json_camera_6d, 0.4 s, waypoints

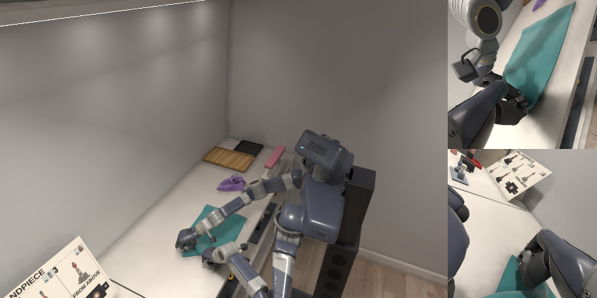R -198 493 1444, -29 86 43, -92 -13 -36, 0, tips 21 44 81, 18 46 124, 6 44 75, -10 40 66, -22 38 60. L -51 534 1373, -12 88 46, 48 46 -75, 0, tips 14 -45 123, 24 -56 125, 5 -45 121, -10 -43 56, -22 -42 51. Base. Camera 1179, 2 -86 -51
{"right": {"position": [-0.198, 0.493, 1.444], "rotation": [0.251, 0.497, -0.830, -0.923, -0.135, -0.360], "gripper": 0.000, "thumb": [0.021, 0.044, 0.081], "index": [0.018, 0.046, 0.124], "middle": [0.006, 0.044, 0.075], "ring": [-0.010, 0.040, 0.066], "little": [-0.022, 0.038, 0.060]}, "left": {"position": [-0.051, 0.534, 1.373], "rotation": [0.866, -0.128, 0.483, 0.484, 0.456, -0.747], "gripper": 0.000, "thumb": [0.014, -0.045, 0.123], "index": [0.024, -0.056, 0.125], "middle": [0.005, -0.045, 0.121], "ring": [-0.010, -0.043, 0.056], "little": [-0.022, -0.042, 0.051]}, "base": [0.000, 0.000, 0.000]}

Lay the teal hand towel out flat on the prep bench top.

{"right": {"position": [-0.253, 0.487, 1.456], "rotation": [0.096, 0.510, -0.855, -0.919, -0.284, -0.273], "gripper": 0.000, "thumb": [0.021, 0.044, 0.081], "index": [0.016, 0.051, 0.125], "middle": [0.006, 0.044, 0.075], "ring": [-0.010, 0.040, 0.067], "little": [-0.022, 0.039, 0.060]}, "left": {"position": [-0.051, 0.535, 1.373], "rotation": [0.866, -0.128, 0.482, 0.484, 0.456, -0.747], "gripper": 0.000, "thumb": [0.018, -0.070, 0.110], "index": [0.021, -0.041, 0.119], "middle": [0.005, -0.041, 0.118], "ring": [-0.010, -0.043, 0.056], "little": [-0.021, -0.041, 0.051]}, "base": [0.000, 0.000, 0.000]}
